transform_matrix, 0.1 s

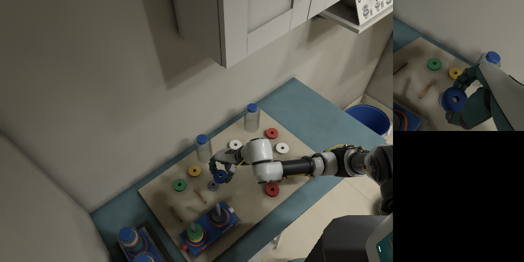R 426 -361 987, 21 22 -95, 74 -68 1, 43, tips 15 16 124, 23 74 126, 6 74 126, -10 40 60, -21 39 54. Base. Camera 372 165 1965, 12 -59 -80, -99 -5 -12
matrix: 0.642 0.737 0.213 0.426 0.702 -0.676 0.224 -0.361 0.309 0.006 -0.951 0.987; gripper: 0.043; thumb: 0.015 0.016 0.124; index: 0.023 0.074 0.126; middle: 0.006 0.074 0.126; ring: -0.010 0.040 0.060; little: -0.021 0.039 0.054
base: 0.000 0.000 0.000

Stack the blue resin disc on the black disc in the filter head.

matrix: 0.519 0.838 0.166 0.429 0.797 -0.545 0.259 -0.320 0.307 -0.002 -0.952 1.022; gripper: 0.029; thumb: 0.016 0.030 0.122; index: 0.022 0.066 0.124; middle: 0.006 0.067 0.124; ring: -0.010 0.041 0.057; little: -0.021 0.039 0.053
